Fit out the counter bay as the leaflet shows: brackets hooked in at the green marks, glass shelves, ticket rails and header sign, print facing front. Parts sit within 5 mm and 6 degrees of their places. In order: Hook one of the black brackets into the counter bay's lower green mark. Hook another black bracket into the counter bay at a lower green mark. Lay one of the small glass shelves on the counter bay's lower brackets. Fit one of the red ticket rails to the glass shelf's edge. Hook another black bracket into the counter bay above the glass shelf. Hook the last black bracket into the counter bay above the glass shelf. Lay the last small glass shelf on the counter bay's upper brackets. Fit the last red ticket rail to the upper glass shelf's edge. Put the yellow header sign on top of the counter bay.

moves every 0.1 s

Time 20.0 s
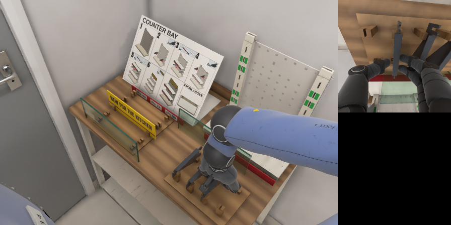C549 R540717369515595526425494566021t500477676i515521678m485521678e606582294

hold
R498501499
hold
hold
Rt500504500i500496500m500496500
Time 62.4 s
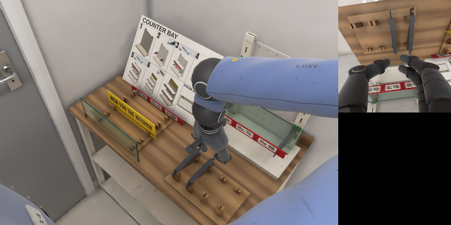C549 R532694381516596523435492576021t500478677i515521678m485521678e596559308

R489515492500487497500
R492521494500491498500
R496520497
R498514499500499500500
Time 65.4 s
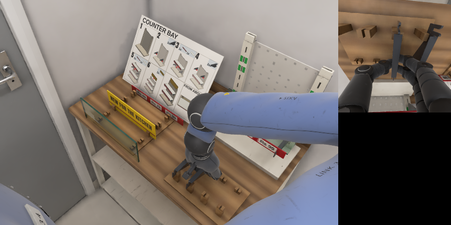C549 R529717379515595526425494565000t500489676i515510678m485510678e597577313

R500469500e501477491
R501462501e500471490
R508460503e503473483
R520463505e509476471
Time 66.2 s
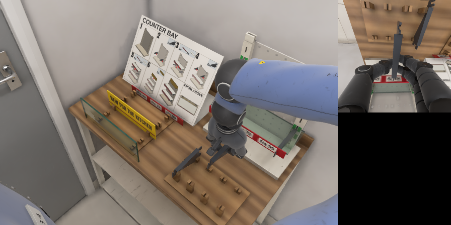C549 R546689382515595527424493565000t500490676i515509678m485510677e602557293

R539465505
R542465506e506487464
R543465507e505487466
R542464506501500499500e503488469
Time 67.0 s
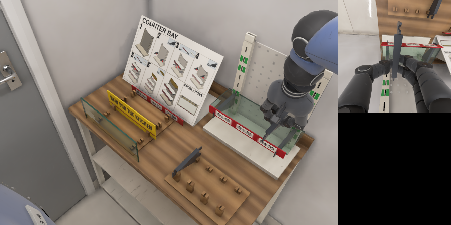C549 R580661387515595528424493565000t500490676i515509678m485510677e605546268

R529483508e501498491
R525493511501500499500e501503500
R520503514e501506507
R515506516
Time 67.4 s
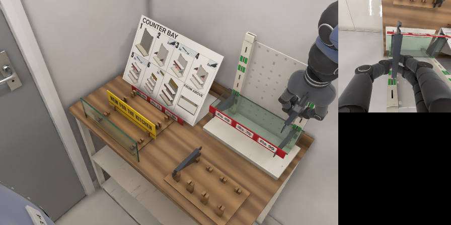C549 R592658392515595528424493565000t500490676i515509678m485510677e605546268

R510505514500500500500
R507501510
R505499506
hold
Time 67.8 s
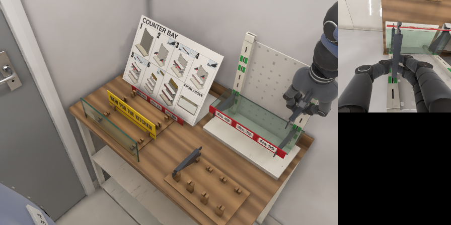C549 R596660397515595528424493565000t500490676i515509678m485510677e605547271

hold
hold
R499498500
R501498502499500500500
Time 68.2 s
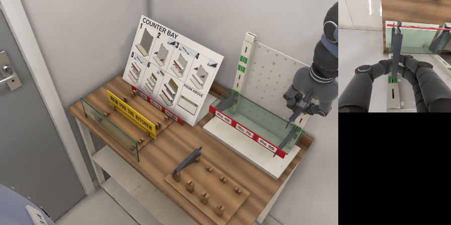C549 R596660397515595528424493565000t500490676i515509678m485510677e605547271

R502498502498500501500
R502498503
R501498503499500501500
R501498503
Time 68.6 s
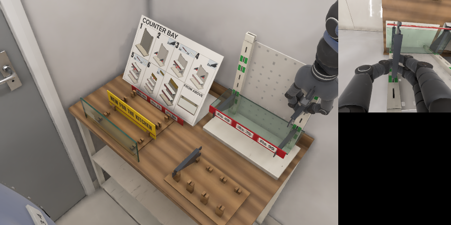C549 R597660398513596526424493565000t500490676i515509678m485510677e605547273

R502498503
R502499503
R502499503
R502498504
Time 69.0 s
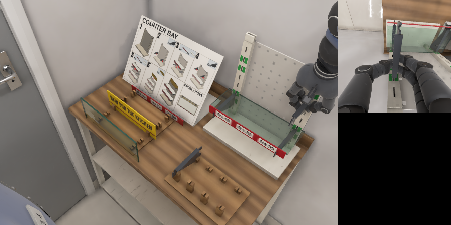C549 R599660400513596526424493565000t500490676i515509678m485510677e605548275

R503498504
R502499504
R501500503
R499501501e500502504
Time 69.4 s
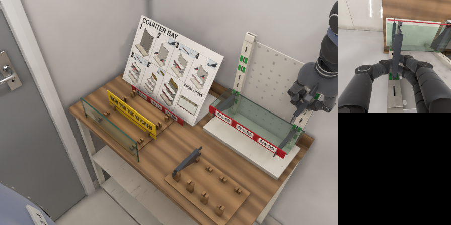C549 R600661401513596526424493565000t500490676i515509678m485510677e605548276

R500502501e500501503
R500504501
R500504501
R499505501
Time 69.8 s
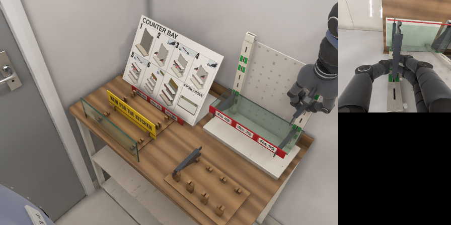C549 R600662401513596526424493565000t500490676i515509678m485510677e605548277

R499504501
R499503501
R499503501
hold
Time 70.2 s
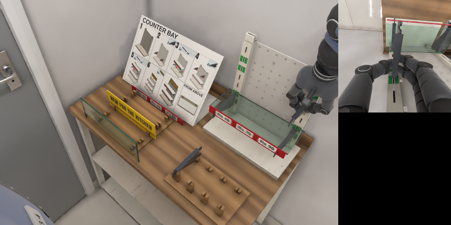C549 R600663401513596526424493565000t500490675i515509678m485509677e605549277

Rt500518491i500483492m500486494
hold
hold
R499498500
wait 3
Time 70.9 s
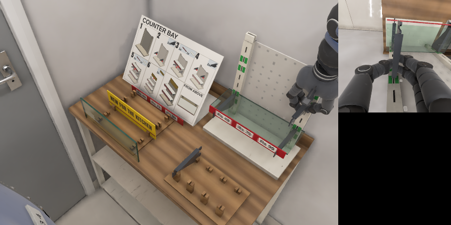C549 R600663401513596526424493565000t500490676i515509678m485509677e605549277

R498498499
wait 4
Rt500509496i500491496m500493497
Rt500501500i500499500m500499500
Rt500499500i500501500m500501500
Rt500498500i500503500m500503500
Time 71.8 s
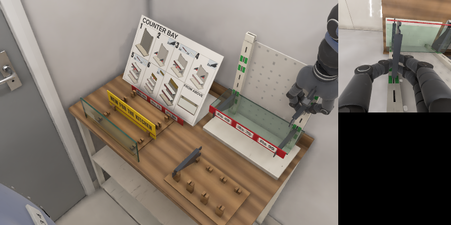C549 R600663401513596526424493565001t500488676i515511679m485511678e605549276

Rt500497499i500504499m500504499
Rt500492500i500509500m500508500
Rt500490500i500509500m500508500
Rt500493501
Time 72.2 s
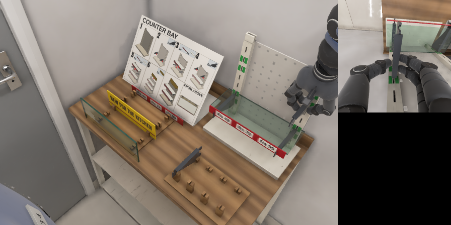C549 R600663401513596526424493565017t500479676i515519678m485519678e605549276

hold
hold
R499493500t500499500m500501501
R498483500
R493471499
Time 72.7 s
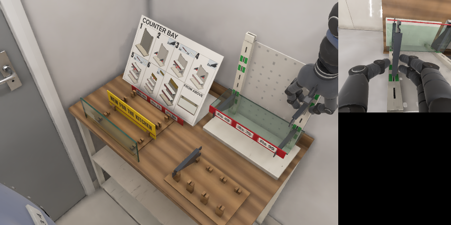C549 R600660401513596526424493565021t500477677i515521678m485521678e605548276

R485461497e494482497
R477455497e491476498
R470453498
R464457498
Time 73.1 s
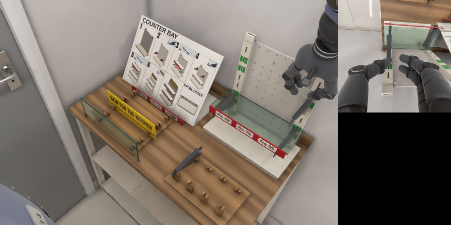C549 R592643400514595527424493565022t500477677i515521678m485521678e601538273

R460462497499500500500
R455476495e490483508
R451496495e493490511
R452516495499500500500
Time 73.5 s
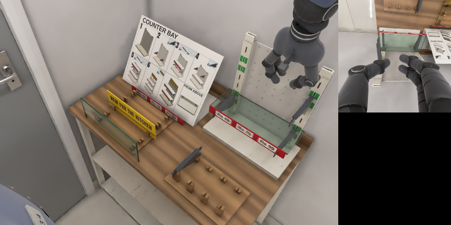C549 R574634398514595526424493565022t500477676i515521678m485521678e597530275

R459530495
R463537496
R464540496e502517521
R463539496500500500500e500516524
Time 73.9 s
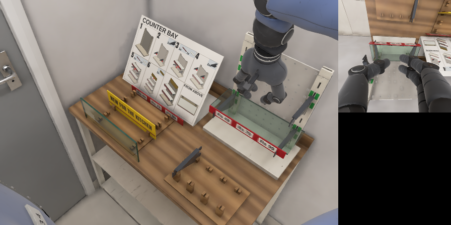C549 R558648396514596525424494565022t500477676i515521678m485521678e597535284

R463539495e500518525
R464538495e500520525
R465539496e499521527
R465540496e498522529
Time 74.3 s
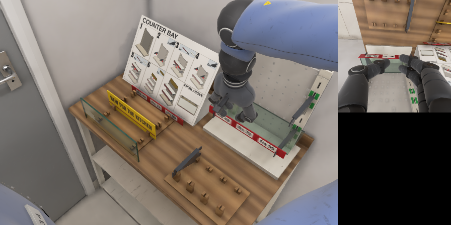C549 R544665393515596525424494565022t500477676i515521678m485521678e596542296

R465540496e496524531
R463540495e494525533
R462540493e492527534
R463538493e490527534
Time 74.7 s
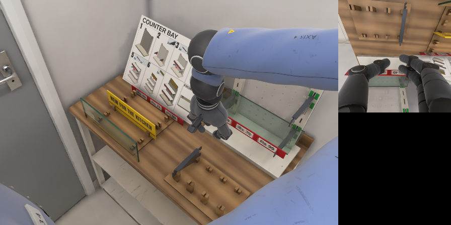C549 R529683391515596525424494565022t500477676i515521678m485521678e592551311

R467537493
R474534495
R483530496500500500500
R492525498
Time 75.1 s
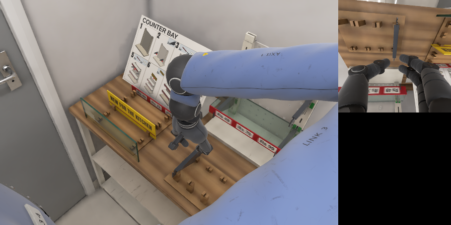C549 R518698389515596525425494565022t500477676i515521678m485521678e588562323

R497519499e499515506
R498512499e501510502
hold
hold
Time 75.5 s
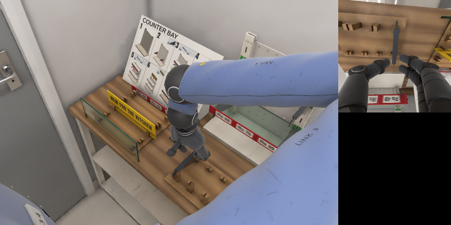C549 R518704388515596525424495565022t500477676i515521678m485521678e588566325

R499499500
hold
hold
R499509500
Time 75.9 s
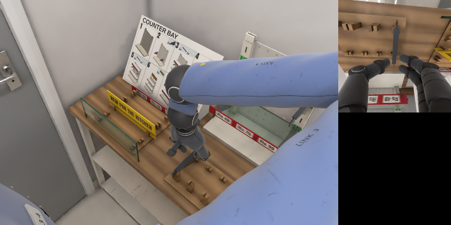C549 R518704388515596525424494565022t500477676i515521678m485521678e588566325

R500520500501501499500
R500527500
R500525501e502523503
R499521500e503518500
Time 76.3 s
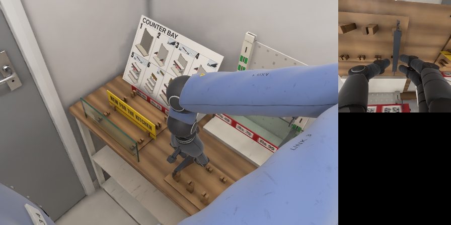C549 R518714389515595526425494566022t500477676i515521678m485521678e588575327

R499515500e502513500
R499508499e501508500
hold
R499499500
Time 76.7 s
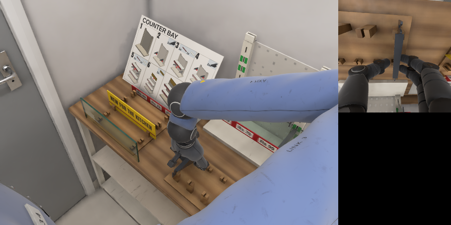C549 R518718389516595526425494566022t500477676i515521678m485521678e588578328

hold
Rt500504500i500496500m500495500
Rt500505500i500495500m500494500
Rt500505500i500495500m500494500
Rt500505500i500495500m500494500
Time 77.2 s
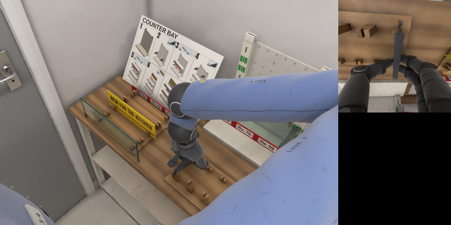C549 R518718389515595526425494566013t500481676i515517678m485516679e588578328

Rt500505500i500495500m500494500
Rt500505500i500495500m500494499
Rt500505500i500495500m500494499
Rt500505500i500495500m500499499
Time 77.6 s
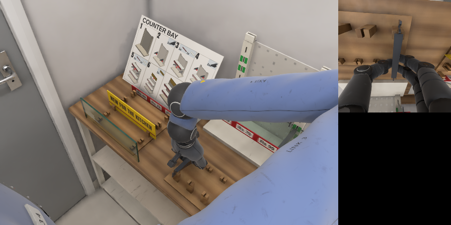C549 R518718389515595526425494566002t500487677i515512678m485511679e588578328

Rt500502500i500499499m500499499
Rt500507497i500494497m500493497
R499497500t500514492i500488494m500486494
R499488500t500519489i500483492m500482492
R499476500t500518490
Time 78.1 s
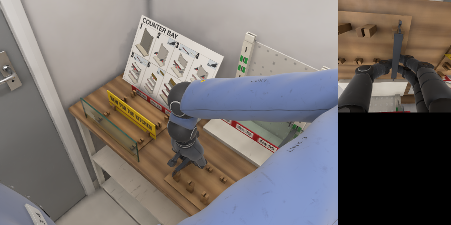C549 R518717389515595526425494566000t500490676i515510678m485510678e588577327

R500466501
R502461504500500501500e503471487
R509458515
R514457525500499500500
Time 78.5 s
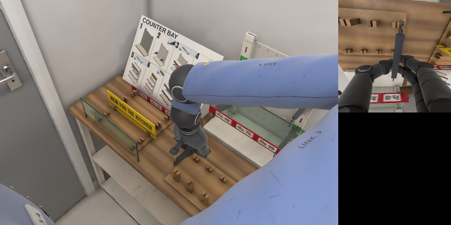C549 R520702391515595526425493566000t500490675i515510677m485509678e589565323

R517459531
R518461534501500500500e499477491
R519461535e498478492
R519461534e498481493
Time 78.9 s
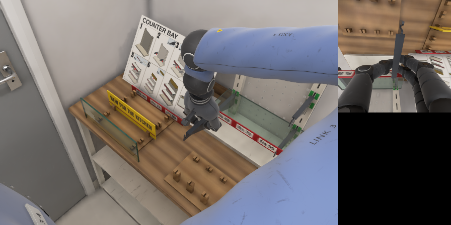C549 R528686405514595527425493565000t500490675i515510677m485509678e588554319

R519462533e498483494
R519462532e497484496
R518463532501499499500e495486499
R516462534e493486502
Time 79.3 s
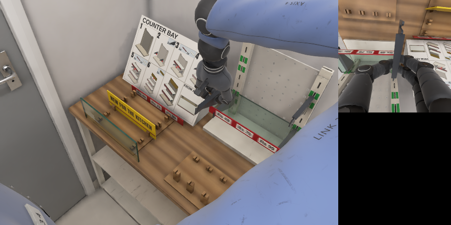C549 R536670419514595527424493565000t500490675i515510677m485509678e586547318

R515464531e493486502
R515469527501500500500e494490502
R515482524e496497504
R515495521
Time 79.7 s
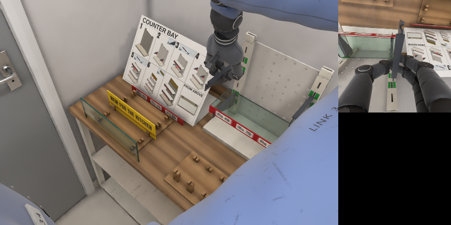C549 R543659432514595528424492564000t500490675i515510677m485509678e583542319

R515504517
R513505512
R510503509
R506500507
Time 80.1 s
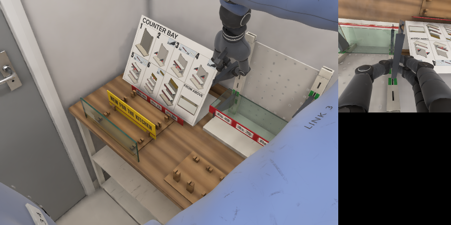C549 R549661438514595528424492564000t500490675i515510677m485509678e583545321

R502499504
hold
hold
hold
R500499500
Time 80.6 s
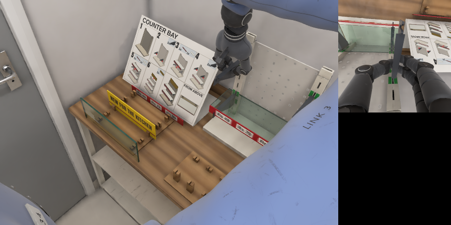C549 R550661439514595529424492564000t500490675i515510677m485509678e583545322

R501500501498498500500
R502500502497497500500
R502499503
R502498503
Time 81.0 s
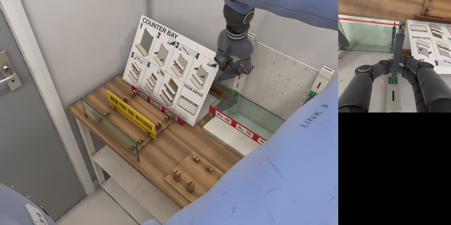C549 R551662440513596526422494562000t500490675i515510677m485509678e582546323

R502498502
R502498503
R503498504
R503499504e498501504
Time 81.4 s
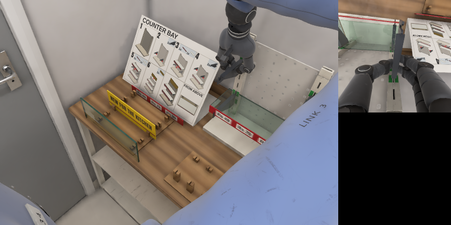C549 R552662441513596526422494562000t500490675i515510677m485509678e582546324

R503499503
R501499502
R500500501
R499502500
